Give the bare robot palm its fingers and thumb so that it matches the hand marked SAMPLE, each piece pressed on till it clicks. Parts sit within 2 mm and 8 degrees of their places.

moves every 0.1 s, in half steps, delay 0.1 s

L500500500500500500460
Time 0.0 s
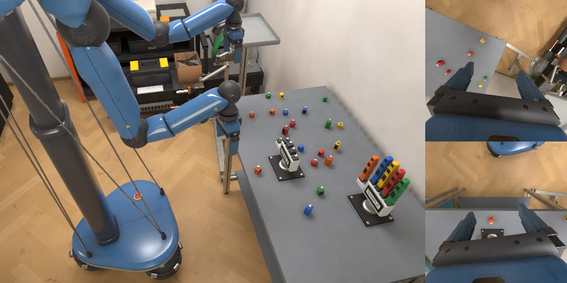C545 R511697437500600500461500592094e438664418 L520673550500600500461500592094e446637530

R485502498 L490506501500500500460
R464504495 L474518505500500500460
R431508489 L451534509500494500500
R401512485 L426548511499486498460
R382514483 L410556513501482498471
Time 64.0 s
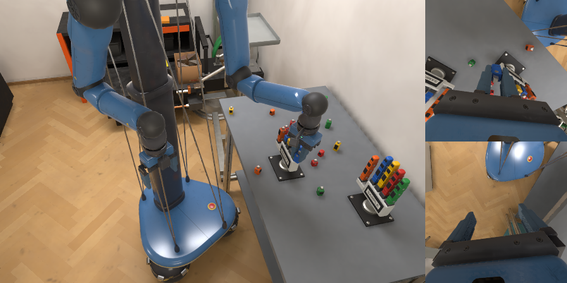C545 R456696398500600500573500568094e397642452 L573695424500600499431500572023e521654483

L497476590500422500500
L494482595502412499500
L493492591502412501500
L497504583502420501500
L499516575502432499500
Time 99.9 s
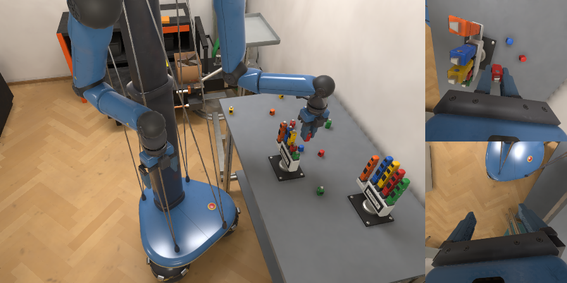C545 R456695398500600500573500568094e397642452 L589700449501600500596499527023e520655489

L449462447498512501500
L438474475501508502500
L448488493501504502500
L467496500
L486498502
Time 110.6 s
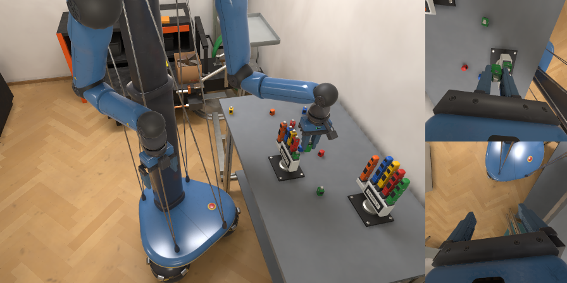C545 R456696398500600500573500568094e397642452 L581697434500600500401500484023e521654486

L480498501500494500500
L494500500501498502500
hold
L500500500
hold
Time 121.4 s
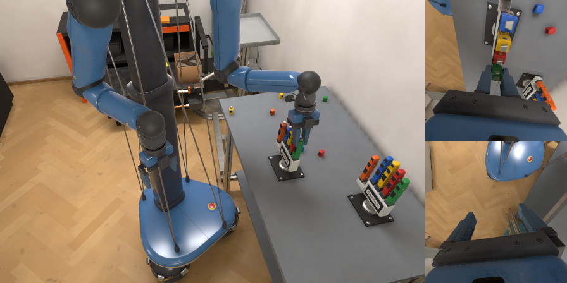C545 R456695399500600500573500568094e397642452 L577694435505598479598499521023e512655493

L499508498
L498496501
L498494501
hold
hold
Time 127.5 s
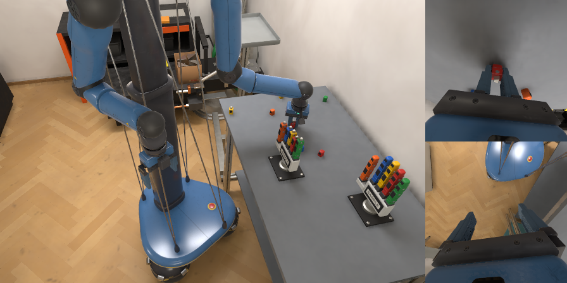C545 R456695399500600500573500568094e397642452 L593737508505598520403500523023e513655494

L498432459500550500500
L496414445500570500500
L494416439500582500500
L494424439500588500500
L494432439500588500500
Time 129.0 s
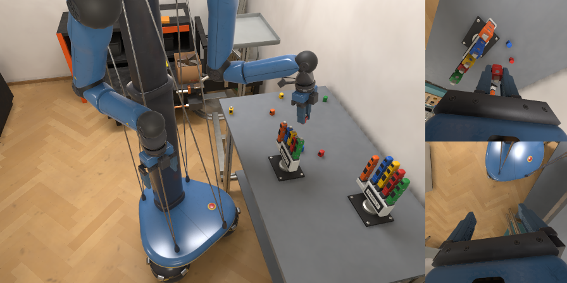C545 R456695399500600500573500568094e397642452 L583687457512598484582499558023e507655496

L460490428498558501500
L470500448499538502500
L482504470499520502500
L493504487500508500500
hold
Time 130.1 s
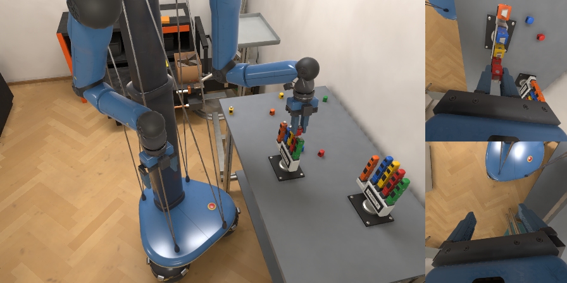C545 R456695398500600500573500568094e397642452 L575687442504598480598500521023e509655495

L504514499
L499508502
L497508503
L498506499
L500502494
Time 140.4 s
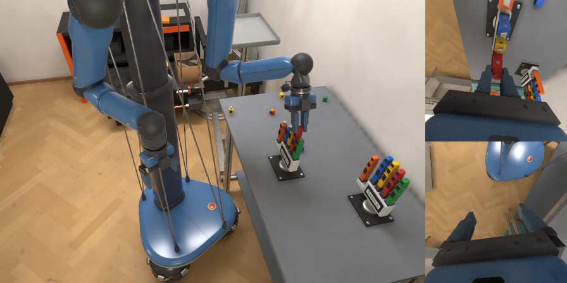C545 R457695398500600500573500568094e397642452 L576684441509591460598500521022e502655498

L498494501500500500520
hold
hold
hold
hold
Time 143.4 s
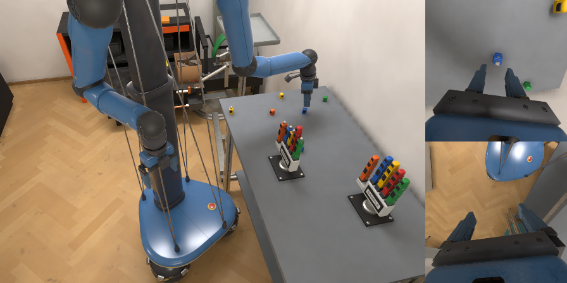C545 R456695399500600500573500568094e397642452 L612723531519598494530500596042e529653502

hold
hold
L500520500
L500542500
L500554500
L500554500499500498490
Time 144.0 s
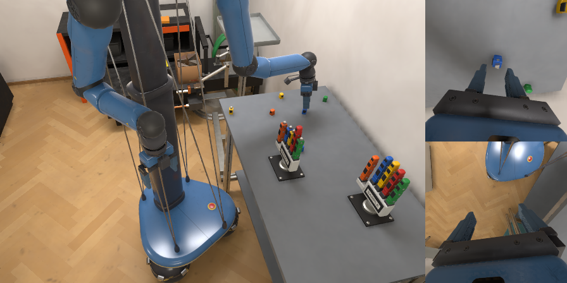C545 R456695399500600500573500568094e397642452 L612729531520598494530500595042e530653503

L500540500
L500522500
hold
L498502499
hold
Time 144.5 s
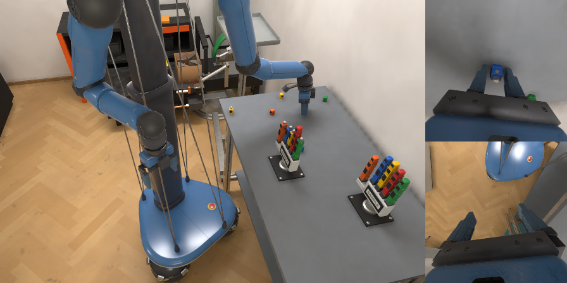C545 R456695399500600500573500568094e397642452 L612737531520598494530500595032e532652503

L500500500501500502468
hold
L500500500500500500500
hold
hold
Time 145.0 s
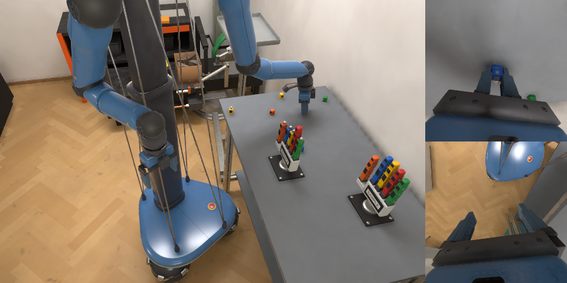C545 R456695399500600500573500568094e397642452 L612737531520598494530500595023e532652504

hold
L497478488500504500500
L491454473500510500500
L482430455500518500500
L473414437500528500500
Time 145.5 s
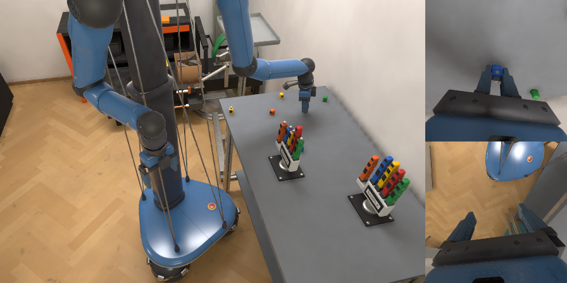C545 R456695399500600500573500568094e397642452 L610728526520598493537500593023e526654500

L465412422500534500500
L459420414498540501500
L451432409498542501500
L446440407498544501500
L445444403499546502500
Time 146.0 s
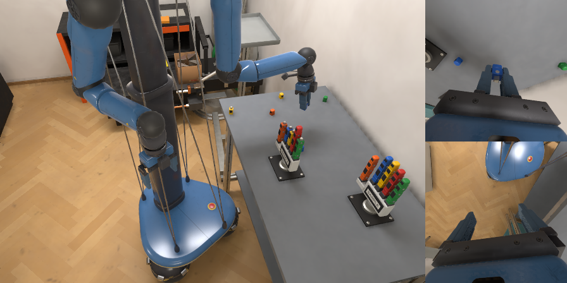C545 R456695398500600500573500568094e397642452 L598707502516598486568499573023e510655494

L443444401499548502500
L444446403498546501500
L441448402498544501500
L441452400498542501500
L443456401498538501500
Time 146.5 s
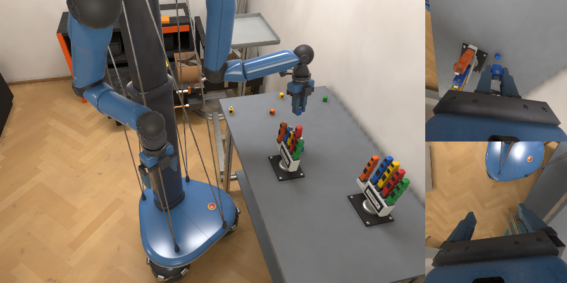C545 R456695398500600500573500568094e397642452 L582692475509598482592499539023e500655495

L451468407499530502500
L460480419499522502500
L473490443498514501500
L483496465498508501500
L493498483
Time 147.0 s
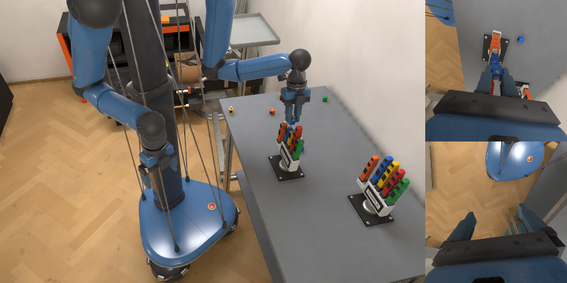C545 R456695398500600500573500568094e397642452 L572687457505598480598500521023e500655499

L498498494
hold
hold
L501508498
L501516496
L501518496
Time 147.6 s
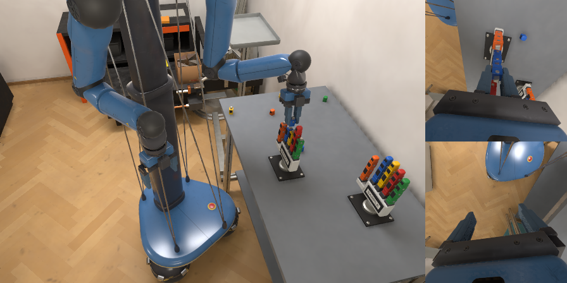C545 R456695399500600500573500568094e397642452 L572688456504598480598500521023e500655499

L503514497
L500510500
L497510503
L499508496
L500504492
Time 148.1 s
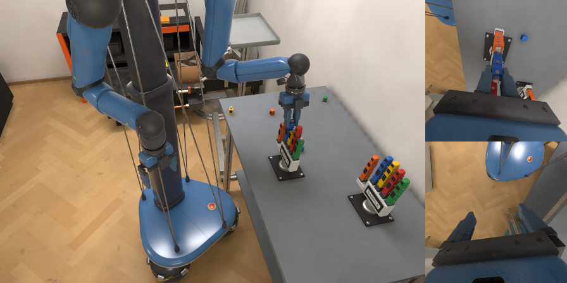C545 R456696399500600500573500568094e397642452 L572691456505598480598500521023e499654499

L501506496
L502510499
hold
L501510498
hold
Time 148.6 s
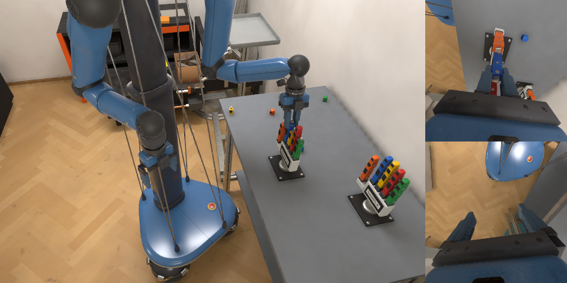C545 R456695399500600500573500568094e397642452 L572691456505598480598499521023e499654499

hold
L501516498
L499522498
hold
hold
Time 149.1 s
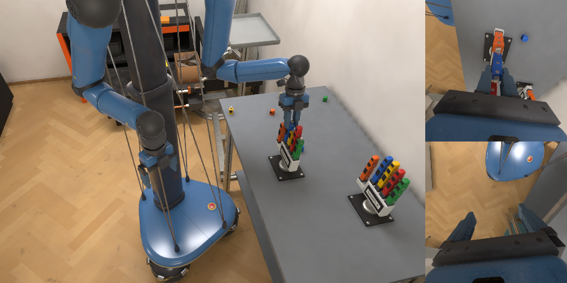C545 R456695399500600500573500568094e397642452 L572692456505598479598499521023e499654499

L501508498
L499498498
L499496498
hold
hold
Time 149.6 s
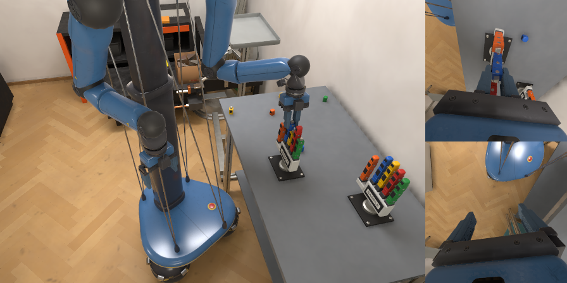C545 R457695399500600500573500568094e397642452 L572692456504598480598500521023e499654499

L499496498500500500519
hold
hold
hold
hold
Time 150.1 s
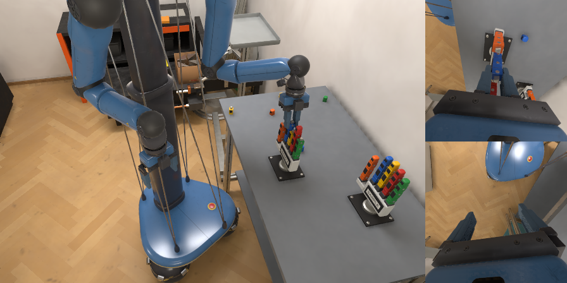C545 R456695399500600500573500568094e397642452 L572691456504598480598500521036e499654499

hold
L499496504
L500484516
L502470532
L514464560500496500500
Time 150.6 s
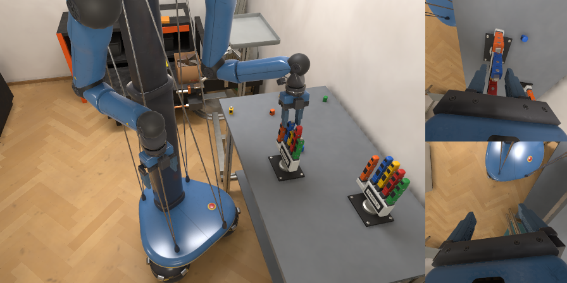C545 R456695398500600500573500568094e397642452 L572689458504598480598500521042e499654499

L531464585500492500500
L548482595502482499500
L563502597504474501500
L571508595504468501500
L574506594504464501500
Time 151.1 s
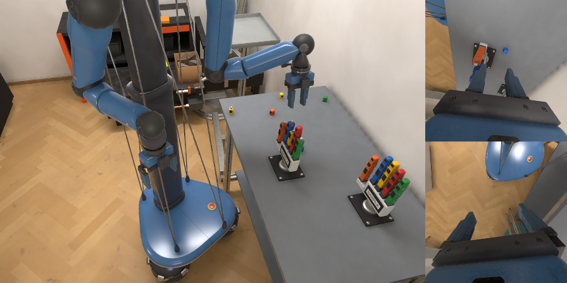C545 R456695399500600500573500568094e397642452 L584684482507598481593500536042e507655494

L574502594504464501500
L572498593502464501500
L572496593502464501500
L571494591504466501500
L564492578504474501500
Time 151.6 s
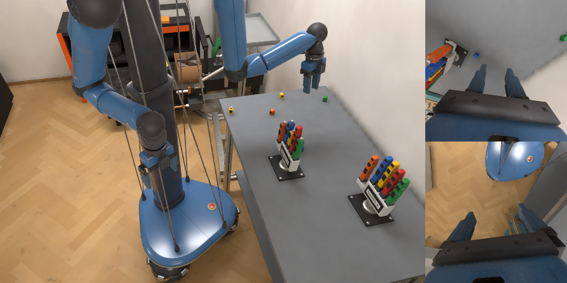C545 R456695399500600500573500568094e397642452 L604684507511598486576501565042e527654498

L554494564502482499500
L538494544502488499500
L521496525502494499500
L509496512
hold
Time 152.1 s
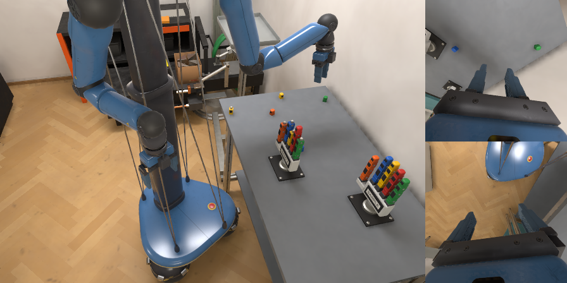C545 R456695399500600500573500568094e397642452 L615683521512599489567500574042e536651503

hold
hold
L500502500
R500506500e500506500 L500508500e500506500
R500518500e500518500 L500518500e500518500
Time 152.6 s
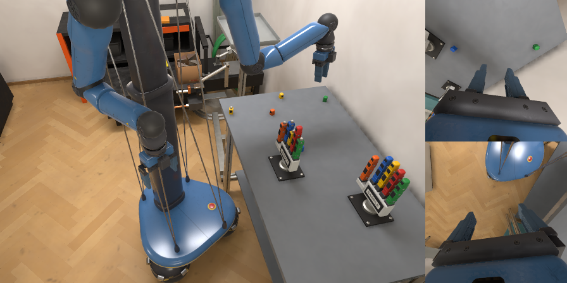C545 R456696399500600500573500568094e397643452 L615683521512599489567500574042e536652503

R500530500e500532500 L500530500e500532500
R500542500e500540500 L500540500e500540500
R500550500e500542500 L500550500e498542499
R500548500e500540500 L500550500e498542499
R500542500e500540500 L500542500e500540500
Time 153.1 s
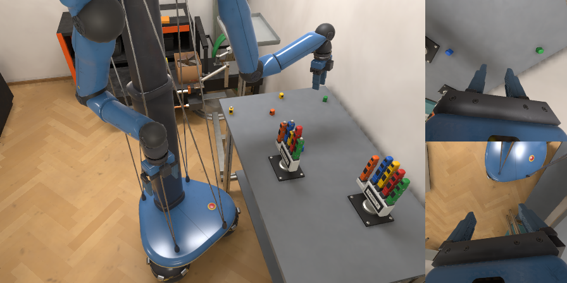C545 R456708398500600500573500568094e397653452 L615695521512599489567500574042e536662503

R500538500e500540500 L500538500e500540500
R500540500e500540500 L500538500e500540500
R500540500e500540500 L500540500e500540500
R500538500e500540500 L500540500e500540500
R500538500e500540500 L500538500e500540500
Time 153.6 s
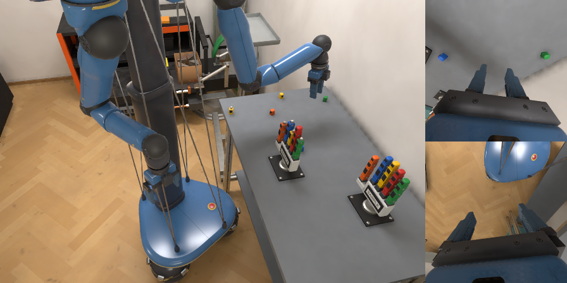C545 R456719399500600500573500568094e397664452 L615706521512599489567500574042e536673503

R500540500e500540500 L500538500e500540500
R500538500e500540500 L500538500e500540500
R500538500e500540500 L500538500e500540500
R500538500e500540500 L500538500e500540500
R500532500e500540500 L500532500e502540499
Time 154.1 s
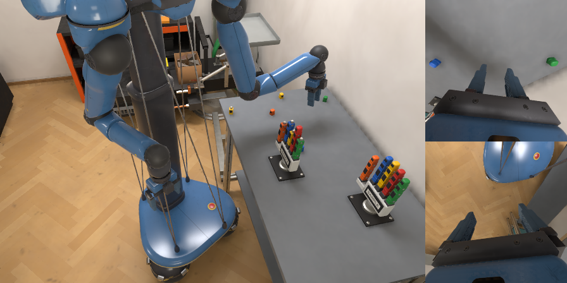C545 R456730399500600500573500568094e397675452 L615717521512599489567500574042e536685503

R500520500e500534500 L500520500e502532501
R500508500 L498508501
hold
hold
hold
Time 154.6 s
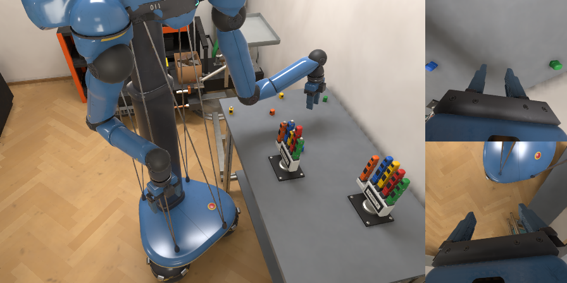C545 R456733399500600500573500568094e397680452 L615720521512599489567500574042e536689503

hold
L517498518501496502500
L535498540503492503500
L557498566506484507500
L572500585506478509500
L578502593507474511500
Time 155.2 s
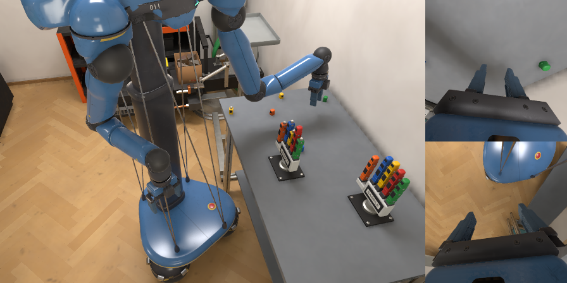C545 R456733398500600500573500568094e397679452 L624720532509599493560500580042e550683510

L576508592509472512500
L566516584509474510500
L551520569506480507500
L535518547503488503500
L520514528502494501500
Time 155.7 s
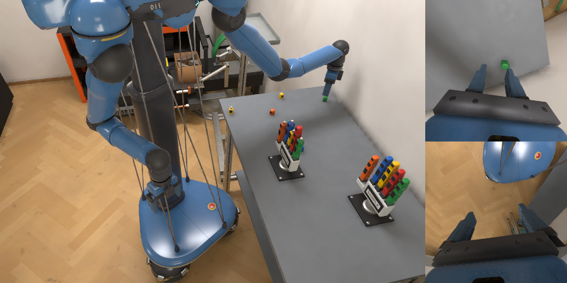C545 R456733399500600500573500568094e397679452 L642724554500600499541501591042e570666521

L509506512
L503500503
hold
hold
hold
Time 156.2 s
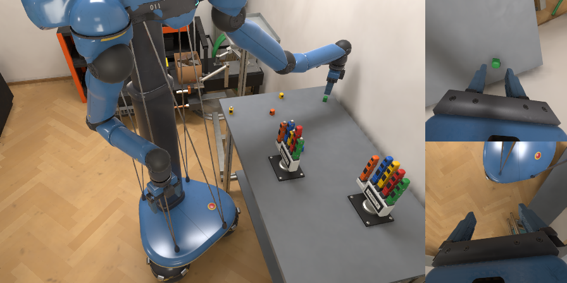C545 R456733399500600500573500568094e397679452 L644725556500600500539500592042e571664522

L502522499
L502542499500498500500
L499552498
L500554500500498500490
L500540500
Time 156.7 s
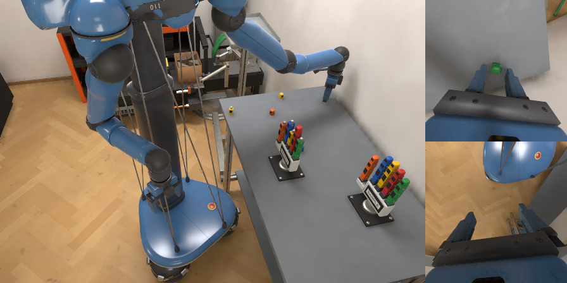C545 R456733399500600500573500568094e397680452 L644736556500600500538501592042e573662523

L500522500
L500510500
L500502500
hold
L500500500500500500468
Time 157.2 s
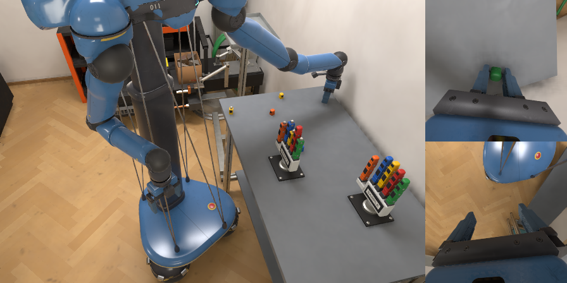C545 R456733399500600500573500568094e397680452 L644739556500600500538500592032e574661523

hold
hold
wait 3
L501480487
L504456474
L504434451
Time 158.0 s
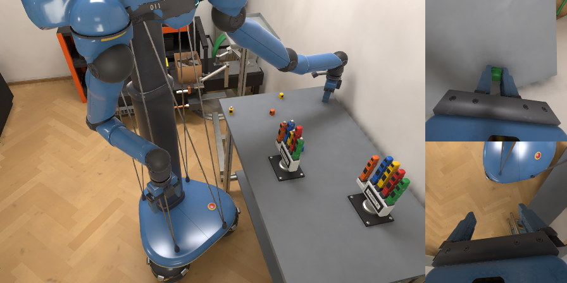C545 R456733399500600500573500568094e397680452 L644736554500600500538500592023e572664521

L505418433
L507420416
L508428405500500500500
L508444397500492500500
L508456390498482501500
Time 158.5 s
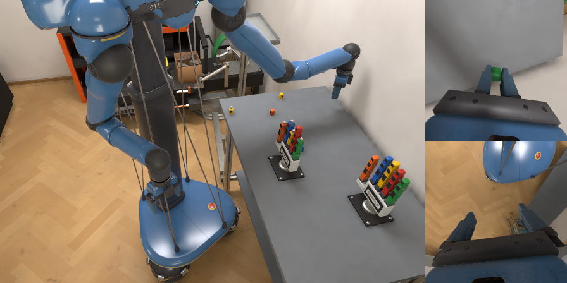C545 R456733399500600500573500568094e397680452 L646716533501600501537499593023e570670510

L509470386498474501500
L508478382500468500500
L506484381500462500500
L504488383498458501500
L502490384498456499500
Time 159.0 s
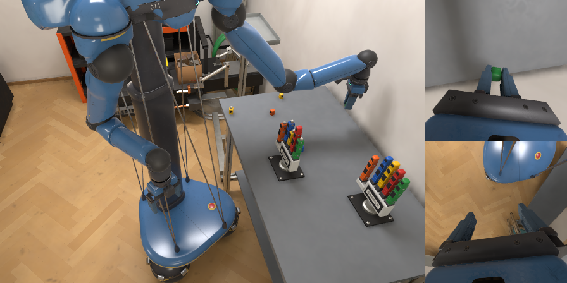C545 R456733399500600500573500568094e397680452 L648709501501600501508499600023e571671495

L502488382499454498500
L498488383499452498500
L498486383499454498500
L496486383498456501500
L494486384498456501500
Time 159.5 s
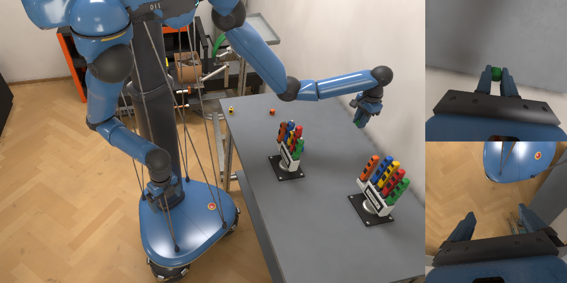C545 R456733399500600500573500568094e397680452 L648706468502600502465499594023e572668481

L492486384499460498500
L493486386499464498500
L492486399499470498500
L492488415500478500500
L495492441500488500500
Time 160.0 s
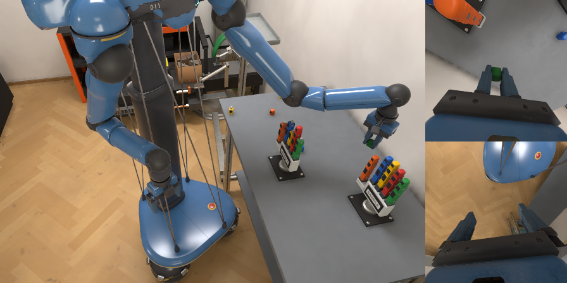C545 R456733398500600500573500568094e397680452 L646702438502600503435499576023e574662466

L498494468498494501500
L498498486
hold
hold
hold
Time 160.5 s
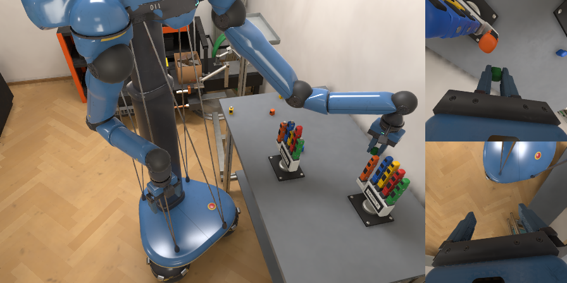C545 R456733399500600500573500568094e397680452 L645701431501600502432500573023e574660464

B498501503
B492503513
B484505527
B476507541
B470509553
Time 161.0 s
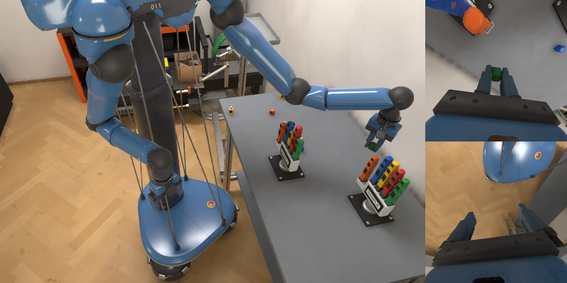C545 R459733402500600501569500572094e396680454 L646702446501600503428499569023e572660479

B464511562
L497496503499500498500 B460511568
L498498501 B459511571
B460511571
B462511567
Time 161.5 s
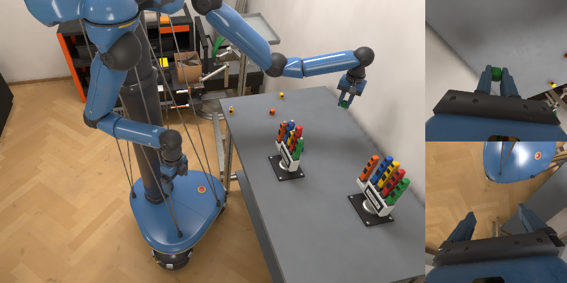C545 R465733424500600500549500587094e391680457 L635701514501600502413500549023e554660527

B465510561
R499500498 B470509552
B477507541
B485505527
B493502512
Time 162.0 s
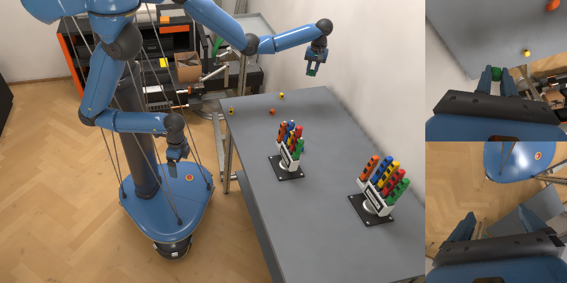C545 R465733442500600500530500595094e388679459 L614701563501600502405500531023e535660557

hold
hold
hold
hold
hold
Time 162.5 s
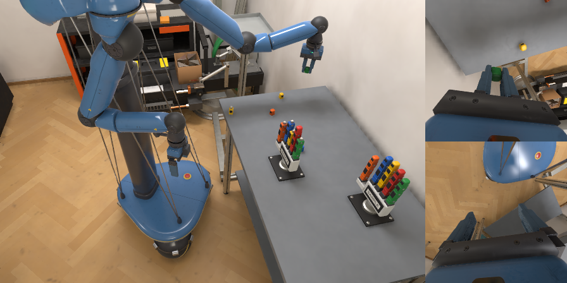C545 R466733442500600500529500596094e387679459 L613701564501600503405500530023e535660557

hold
hold
hold
L500496477500498500500
L500490452
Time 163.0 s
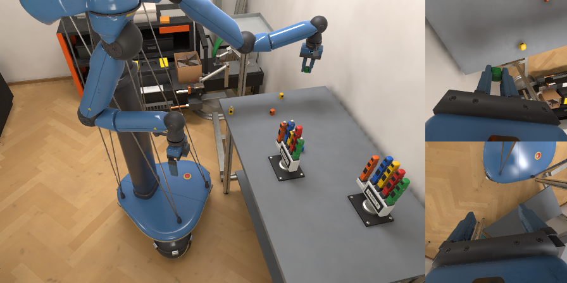C545 R465733442500600500529500596094e387679459 L613701564501600503404500529023e535660557

L498482422500496500500
L498476399500492500500
L499474386500490500500
L499474385498488501500
L495476386498488501500
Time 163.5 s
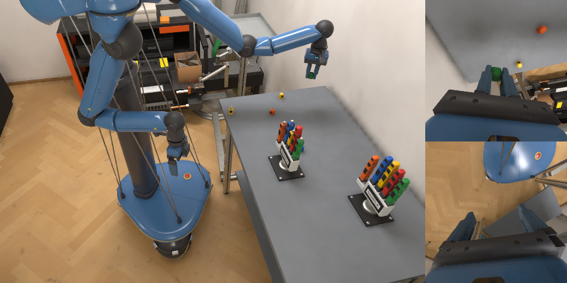C545 R465733442500600500529500596094e387679459 L613696539501600503403500523023e536658544

L493476388498488501500
L491474389498486501500
L489474387498486501500
L489474387498486501500
L487474388498484501500
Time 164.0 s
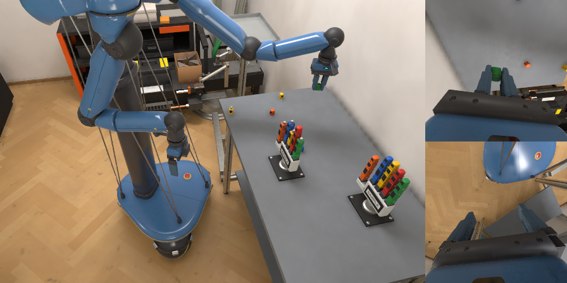C545 R465733442500600500529500596094e387679459 L610689508500600502400500510023e538651528

L483472389499484498500
L479472390499486498500
L475472391498486501500
L469472390498486501500
L464472394498486501500
